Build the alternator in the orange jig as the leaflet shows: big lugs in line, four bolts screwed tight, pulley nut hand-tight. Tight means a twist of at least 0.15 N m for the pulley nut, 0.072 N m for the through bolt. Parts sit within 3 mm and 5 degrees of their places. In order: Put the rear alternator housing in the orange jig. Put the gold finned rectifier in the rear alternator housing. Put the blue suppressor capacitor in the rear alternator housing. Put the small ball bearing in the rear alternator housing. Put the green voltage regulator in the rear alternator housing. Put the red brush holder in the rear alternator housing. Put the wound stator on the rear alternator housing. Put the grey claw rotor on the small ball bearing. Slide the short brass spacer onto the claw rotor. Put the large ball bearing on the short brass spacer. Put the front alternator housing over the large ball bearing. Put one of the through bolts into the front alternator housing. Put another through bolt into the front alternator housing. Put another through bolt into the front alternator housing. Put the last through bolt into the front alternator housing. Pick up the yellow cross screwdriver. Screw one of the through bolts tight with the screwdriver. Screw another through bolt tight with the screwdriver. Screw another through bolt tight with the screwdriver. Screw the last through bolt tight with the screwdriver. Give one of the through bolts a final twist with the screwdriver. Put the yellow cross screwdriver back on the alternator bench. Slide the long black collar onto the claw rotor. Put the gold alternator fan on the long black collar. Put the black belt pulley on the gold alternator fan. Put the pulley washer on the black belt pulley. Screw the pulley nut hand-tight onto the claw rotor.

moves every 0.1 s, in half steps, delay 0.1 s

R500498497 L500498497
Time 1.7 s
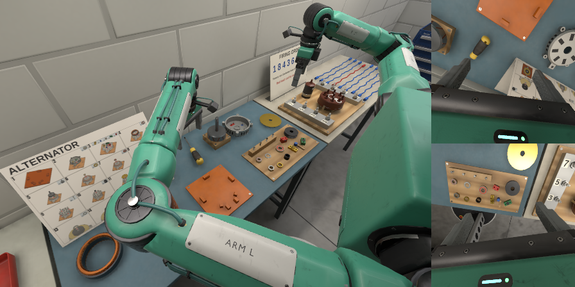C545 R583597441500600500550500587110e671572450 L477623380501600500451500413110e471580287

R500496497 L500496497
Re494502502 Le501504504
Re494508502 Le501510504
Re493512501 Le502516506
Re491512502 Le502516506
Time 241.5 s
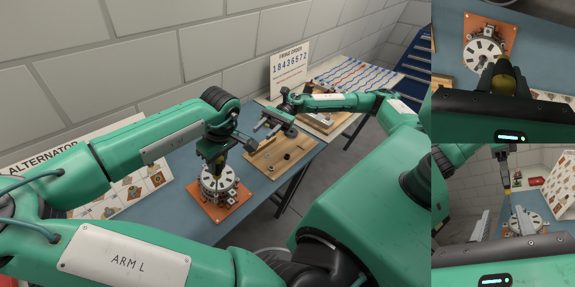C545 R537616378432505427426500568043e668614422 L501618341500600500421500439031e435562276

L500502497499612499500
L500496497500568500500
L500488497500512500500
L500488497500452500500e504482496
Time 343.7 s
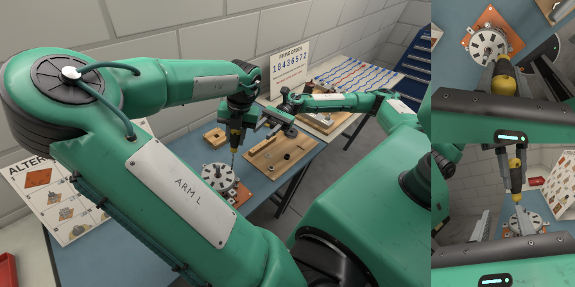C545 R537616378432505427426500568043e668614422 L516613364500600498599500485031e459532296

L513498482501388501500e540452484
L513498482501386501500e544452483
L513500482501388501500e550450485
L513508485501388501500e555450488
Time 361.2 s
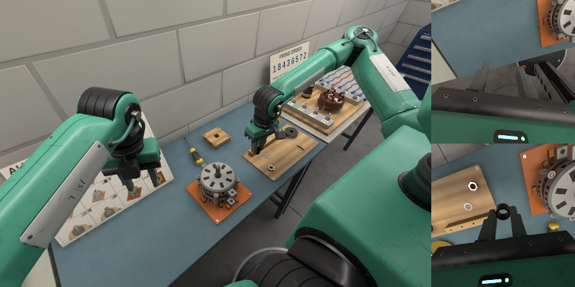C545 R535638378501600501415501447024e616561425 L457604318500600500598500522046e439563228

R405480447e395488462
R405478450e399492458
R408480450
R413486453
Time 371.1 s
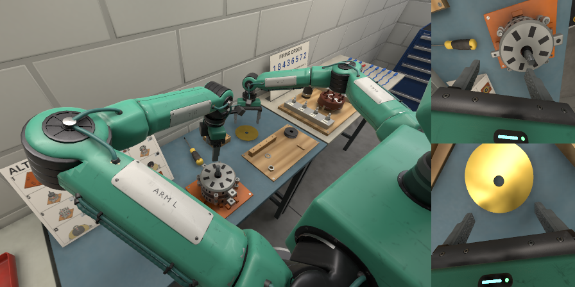C545 R541669458500599484400500500106e625591432 L498633375493600498519499402079e448556304

L565542588503570503505e552540594
L565544588503572503500e555544589
L565542588503572503504e558548583
L562542588503568503500e561546575
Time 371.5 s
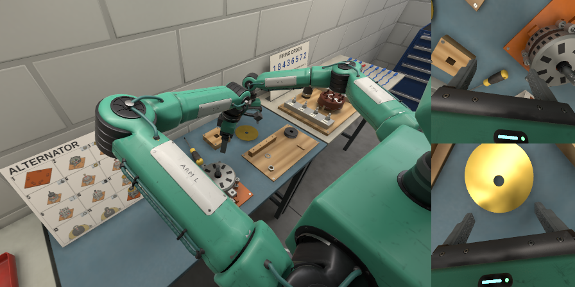C545 R541669458500599484400500500106e625591432 L512642394491600502466499406089e459563324

L562542588504566502504
L563544589504560502500
L562544585504554502504
L561548583504556502500
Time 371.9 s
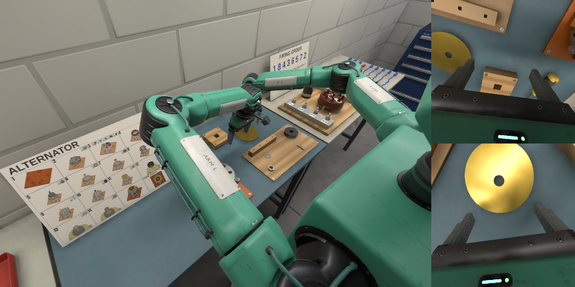C545 R541669458500599484400500500106e625591432 L526652413492599508426499433097e473574340

L558550580504562502505
L548550565504568502500
L533544546504566502500
L517530523504552502500
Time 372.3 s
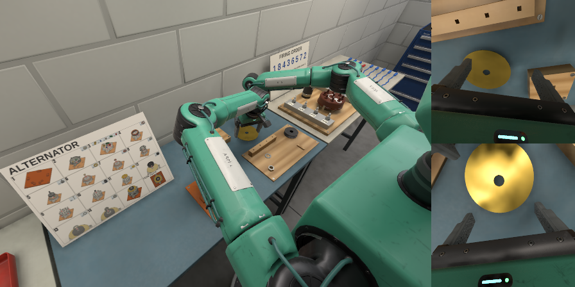C545 R541669458500599484400500500106e625591432 L539663430496599513404499472106e488586350

L505518509504534499500
L499506501503516500500
hold
L500498497500500500500
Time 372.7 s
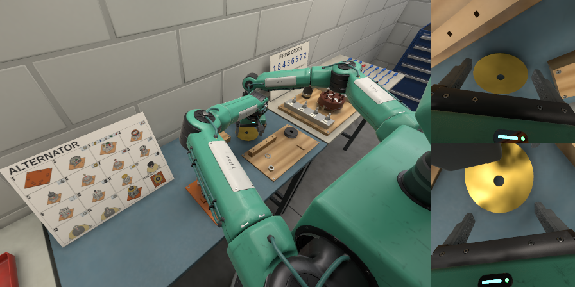C545 R541669458500599484400500500106e625591432 L541668434499599516400499500106e490591351

hold
hold
hold
L499498496
R499496496 L496498493
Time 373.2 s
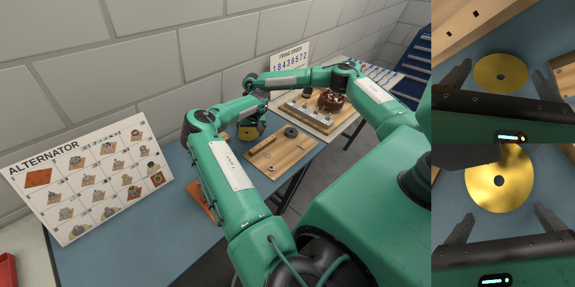C545 R541669458500599484400500500106e625591432 L541669434500599515400500500106e490591351

hold
hold
hold
hold
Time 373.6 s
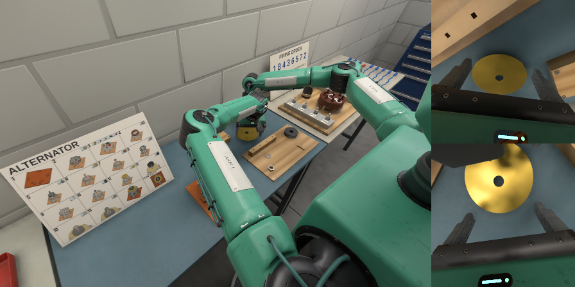C545 R541669458500599484400500500106e625591432 L541669433500599515400500500106e489591351

R500506494 L500506492501502499500
R499516493 L502516487
R499522493 L500524489
R500522494 L499522496
R500518497 L499516499
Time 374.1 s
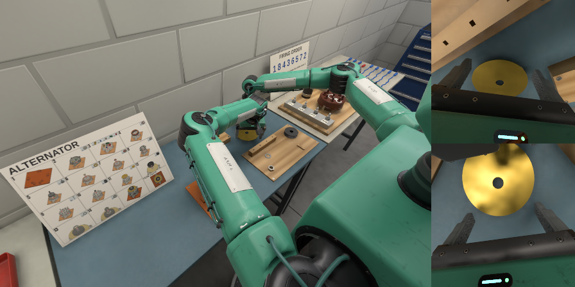C545 R540672457500599484400500500106e625592432 L541672432500599516400500500106e488592351

R501510499 L500510497
R500506497 L499506496
R500504497 L499504496
L500502497
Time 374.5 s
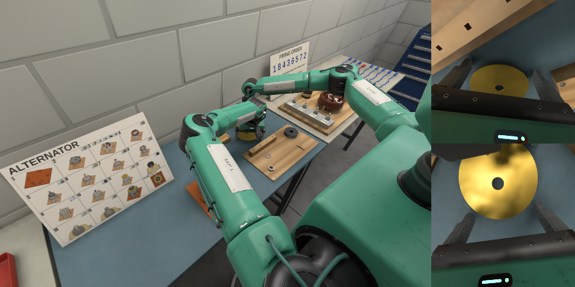C545 R541675457500599484400500500106e624594432 L541675432500599516400500501106e488594351

hold
R500498497
R500498497500500500462 L500498497500500500462
hold
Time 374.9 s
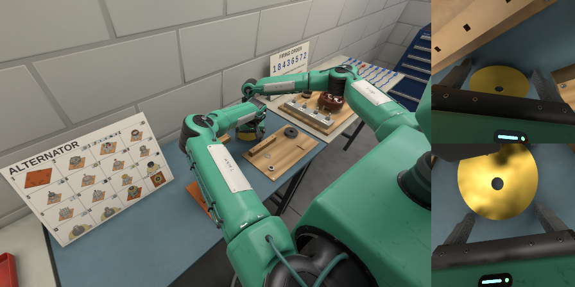C545 R541676457500599484400500500106e624594432 L541676432500599516400500500106e488595351

hold
hold
hold
hold
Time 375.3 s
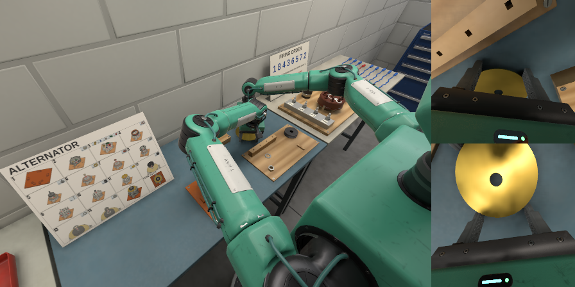C545 R541676459500599485400500501072e624594432 L541676431500599514400500501072e488595351

R498496483497500500495 L497492508504500499496
R498490483 L497486508
R498476483 L498470507
R498458483496498501500 L498452507
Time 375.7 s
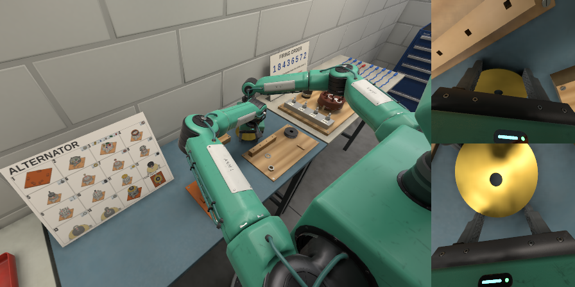C545 R541674459500599486400500501072e625593432 L541675431501599514400500501071e488594351

R498434483 L497430508
R498416483 L498410507
R495402477 L494396503e493442493
R491396470 L492392494
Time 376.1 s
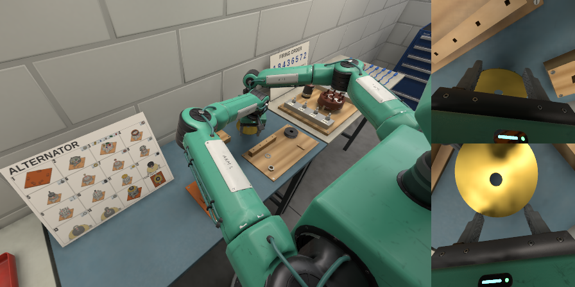C545 R541663459500599486400500500071e626588432 L541663431500599514400500501071e487587350

R485398456 L485394481
R477404442 L479402467
R469416424 L471412450
R464432410 L466428436
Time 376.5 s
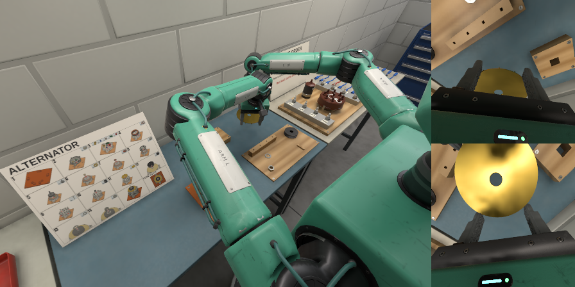C545 R538642453500599486400500501071e627578431 L539642425500599514400500501071e481574345

R460450397e472472494 L461446424
R456466390e466478494 L458464419
R453482387e461484494 L456478414
R453492384 L455486413
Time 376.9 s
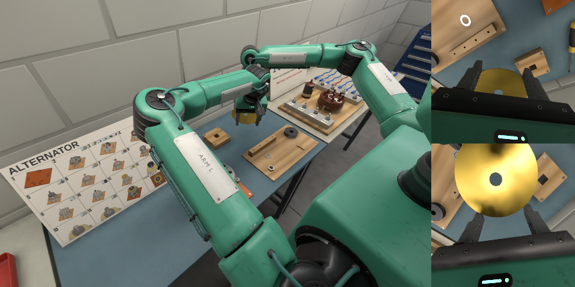C545 R530631436500599487400500501071e623571429 L531631408500599514400500501071e468565333

R453496384 L455492413
R454496383 L455494413
R454496383 L457494411e445492422
R456498385 L458494413
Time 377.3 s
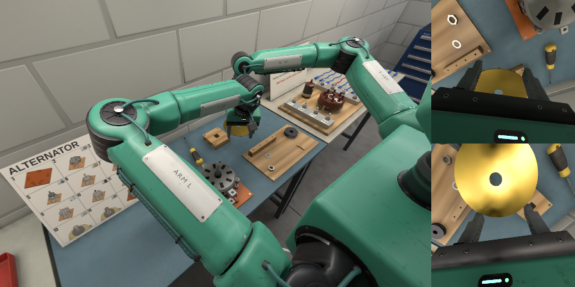C545 R521630416500599487400500501070e615568427 L522630388500599514400500501071e454563318

R456498385 L458494413
R456500385 L458496413
R454502386 L456500414
R456506387 L458504416e459512406
